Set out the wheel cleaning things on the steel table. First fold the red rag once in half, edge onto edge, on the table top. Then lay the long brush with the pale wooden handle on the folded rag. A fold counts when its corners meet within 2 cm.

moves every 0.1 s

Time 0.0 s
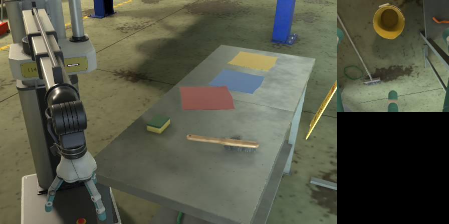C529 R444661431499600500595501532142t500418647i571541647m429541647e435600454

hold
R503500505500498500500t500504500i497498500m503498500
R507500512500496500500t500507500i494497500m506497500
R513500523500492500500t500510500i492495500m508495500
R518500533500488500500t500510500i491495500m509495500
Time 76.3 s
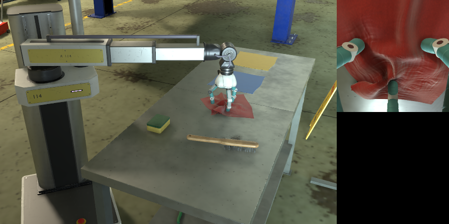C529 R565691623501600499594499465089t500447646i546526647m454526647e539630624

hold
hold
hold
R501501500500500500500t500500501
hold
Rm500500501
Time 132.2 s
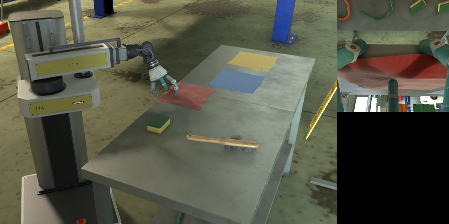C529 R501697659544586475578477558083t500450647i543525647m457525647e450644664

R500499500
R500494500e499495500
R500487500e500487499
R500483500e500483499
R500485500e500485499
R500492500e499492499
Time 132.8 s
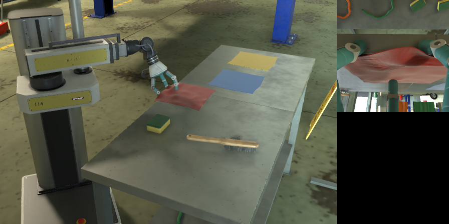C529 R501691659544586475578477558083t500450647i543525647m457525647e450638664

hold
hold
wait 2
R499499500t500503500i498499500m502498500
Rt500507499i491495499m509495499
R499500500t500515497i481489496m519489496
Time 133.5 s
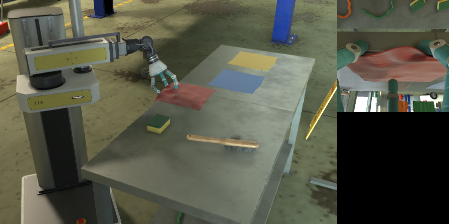C529 R500690659544586475578477558077t500453647i540523647m460523647e450637664

Rt500520496i476486494m524486494
Rt500516497
Rt500509499i492495499m508496499
R499500501t500502501i499500501m501500501
R498500501t500495502i507504503m493504503
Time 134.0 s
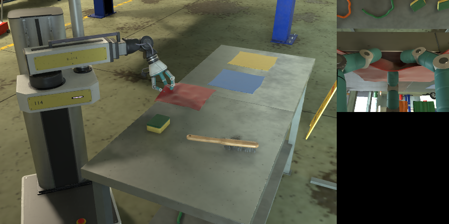C529 R500690659544586475578477558030t500473643i518510642m482511642e450637664

Rt500489503i513508504m487507504
Rt500488503i515509504m485508504
Ri511506502
hold
Rt500499500
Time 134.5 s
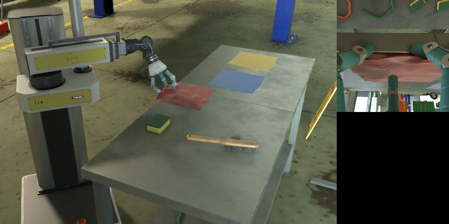C529 R500690659544586475578477558062t500460647i534519646m466519647e450637664

hold
Rt500503499i497499500m502499499
R499500500t500507498i493496498m508496498
Rt500512497i486492496m515492496
Rt500515496i482489494m519489494
Rt500518495i479488492m521487491
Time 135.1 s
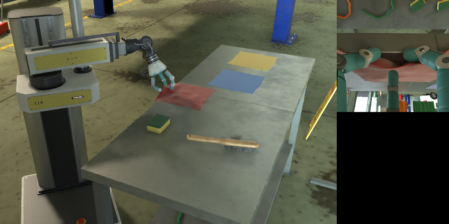C529 R500690659544586475578477558030t500475643i519511642m482511642e450637664

Rt500512497i487493496m513492495
R499500501t500505500i496498500m504498500
Rt500500502i502501504m497502504
Rt500497503i505503504m495503505
R499500500t500498503i505503504m495503504
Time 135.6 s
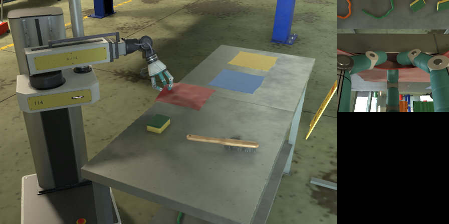C529 R500690660544586475578477558017t500481644i514508643m487508643e449637664

hold
Rt500499501i503501502m498502502
Rt500499501m498501502
Rt500502500i498499500m502499500
R498500501t500503499i496498499m504498499
R497500501t500504499m504497498
R497500501t500503499i497498499m503498499
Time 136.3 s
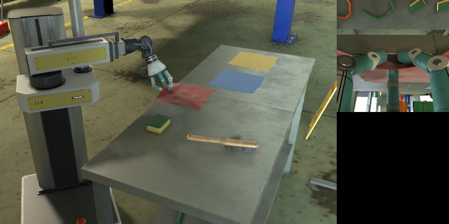C529 R499690660544586475578477558018t500482645i515508645m486508645e449637665

Ri498499499m502498499
Rt500502500i498499500m502499500
Ri498499500
hold
Rt500502500i498499500m502499500
hold
Rt500502500
Ri498499499m502499499
Rt500502499
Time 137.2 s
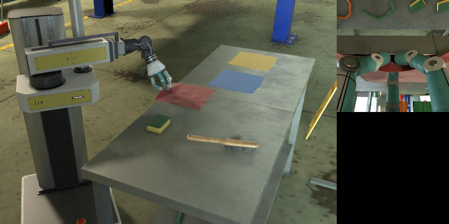C529 R498690660544586475578477558007t500487645i510506644m490505644e448637665

Rm502499499
Rt500502500
Rt500501500
R500499500
R500494500i498499500e499494500
R499486500e499486500
R499480500t500501500e500480500
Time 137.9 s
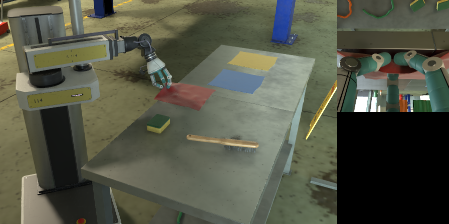C529 R498687660544586475578477558006t500488645i509505644m491505644e448635665

R500482500m503498499e500482500
R500490500t500502499e500490500
R500497500t500502499i498499499
hold
hold
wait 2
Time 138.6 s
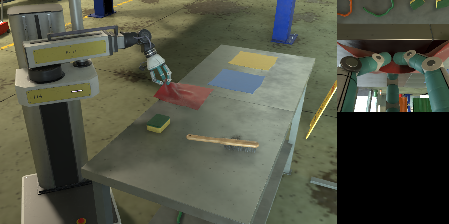C529 R498683660545586474578477558005t500489645i509505644m491505644e448630665

R499503501503500502500
R497507501507499505500
R496511501510499509500
R495512501512499512500
R496511501513498513500
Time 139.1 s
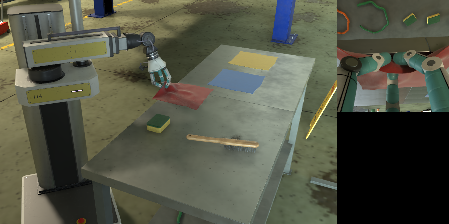C529 R496688661532594489581479555005t500489645i509505644m491505644e452630660

R497509501513498513500
R498507501513499513500
R499505500513499513500
R500503499513498514500
R501500499513498514500
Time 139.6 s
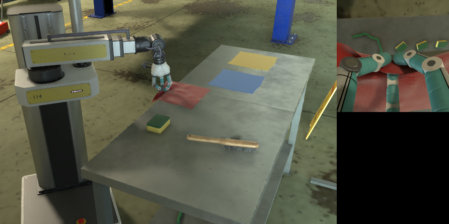C529 R495691662508599513583486553005t500489645i510504644m491505644e463630649

R502497499512499514500
R502494499511499514500
R503492498511498515500
R503490498511498515500
R504488498511498515500
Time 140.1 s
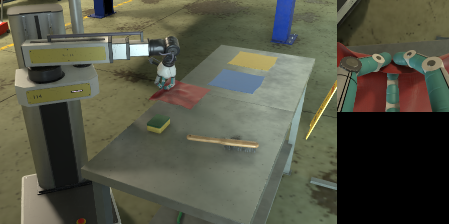C529 R495687662482593533584497554005t500489645i509504644m491505644e480630639

R507487496510499513500
R519493490508500504500
R530499484504502494500
R539504480499502492500
R544506478494501495500
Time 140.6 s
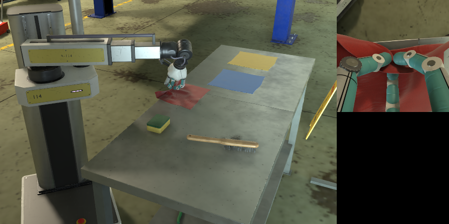C529 R507685656481589541585494553005t500489645i509504644m491505644e493630630

R547508477492499499500
R547507477491499501500
R547504478491498505500
R544500479492498508500
R535498483494498509500
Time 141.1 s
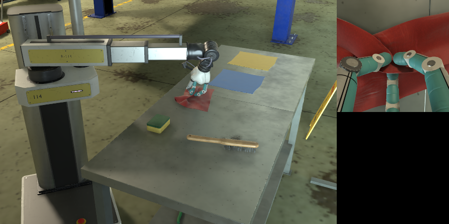C529 R533687642473593526583508555005t500489645i509504644m491505644e521630627

R522497489496498509500
R510498496
R503499499
hold
hold
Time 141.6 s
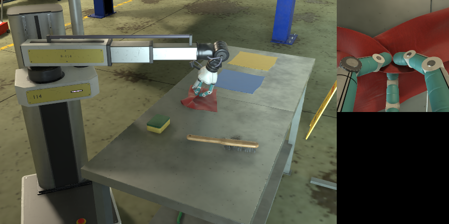C529 R537686641467592523581515556005t500489645i509504644m491505644e532630626

hold
R497500500499498500500
R494501500497494500500
R491501500496491500500
R490501500495489501500
R489501500494487501500
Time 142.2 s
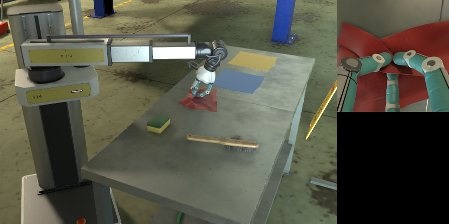C529 R534687640465592515574518564005t500489645i509504644m491505644e530630631

R488500500494487502500
R488499500495487502500
R489498500495487502500
R491498500496490502500
R493498499497493502500
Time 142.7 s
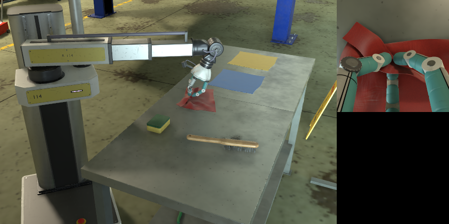C529 R528686640460592498558527577005t500489645i509504644m491505644e527630639

R496499499
hold
hold
hold
hold
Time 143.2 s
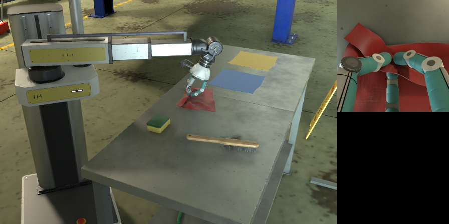C529 R527686640459591495555529579005t500489645i509504644m491505644e527630640

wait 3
R500496500e500497501
R500489500e500489501
R500481500e501482501
R500476500e501478501
R500475500e501477501
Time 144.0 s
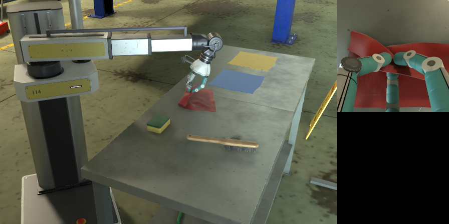C529 R527679640459591495555529579005t500489645i509504644m491505644e527623640

R500479500e500479501
R499487500e499487501
hold
hold
hold
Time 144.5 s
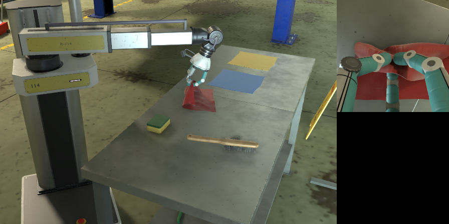C529 R527674640459591495555529579005t500489645i509504644m491505644e527617640

hold
hold
hold
hold
hold
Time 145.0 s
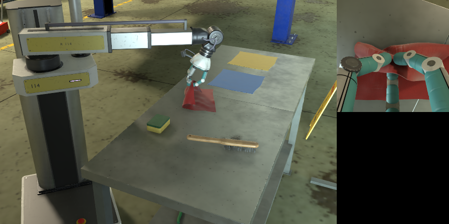C529 R527674640459591495555529579005t500489645i509504644m491505644e527617640

hold
hold
R503500500502499500500
R507501499506499499500
R511501498509500498500
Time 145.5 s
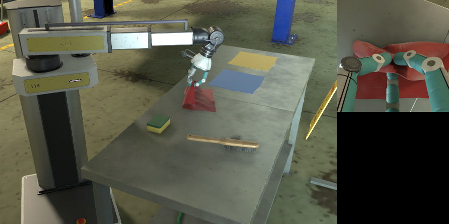C529 R528674640460592498554525580005t500489645i509504644m491505644e528617639

R513501498512501498500
R514500498513500498500
R514499498512500498500
R511498498510500498500
R508499499508500498500
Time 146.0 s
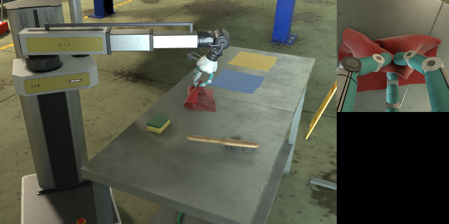C529 R535674639463591517555506583005t500489645i509504644m491505644e532617628

R504499500
hold
hold
hold
hold
R493500498498500501500
